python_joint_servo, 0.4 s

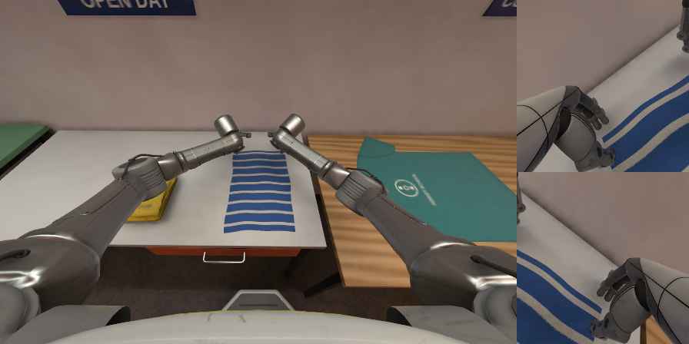R joints 51 18 -45 62 23 -63 46, 815 -115 879, -2 0 -100, 100 2 -2, 40, tips 14 23 134, 25 79 136, 7 79 135, -12 80 131. L joints 57 25 -63 66 32 -58 59, 810 107 878, -2 0 -100, -100 1 2, 39, tips 14 -23 134, 25 -79 135, 6 -78 136, -11 -80 132. Torso joints 806. Base. Head 0 50. Camera 136 0 1500, 64 0 -77, 0 -100 0
right.servo_j([0.894, 0.309, -0.788, 1.082, 0.395, -1.091, 0.796])
right.gripper.move(0.040)
right.move_thumb(0.014, 0.023, 0.134)
right.move_index(0.025, 0.079, 0.136)
right.move_middle(0.007, 0.079, 0.135)
right.move_ring(-0.012, 0.080, 0.131)
left.servo_j([0.997, 0.431, -1.106, 1.144, 0.560, -1.015, 1.030])
left.gripper.move(0.039)
left.move_thumb(0.014, -0.023, 0.134)
left.move_index(0.025, -0.079, 0.135)
left.move_middle(0.006, -0.078, 0.136)
left.move_ring(-0.011, -0.080, 0.132)
torso.move(0.806)
base.move(0.000, 0.000, 0.000)
head.move(0.001, 0.874)

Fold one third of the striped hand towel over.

right.servo_j([0.908, 0.245, -0.811, 0.896, 0.365, -0.953, 0.807])
right.move_thumb(0.014, 0.022, 0.134)
right.move_middle(0.007, 0.080, 0.135)
left.servo_j([0.988, 0.352, -1.123, 0.969, 0.525, -0.904, 1.028])
left.gripper.move(0.040)
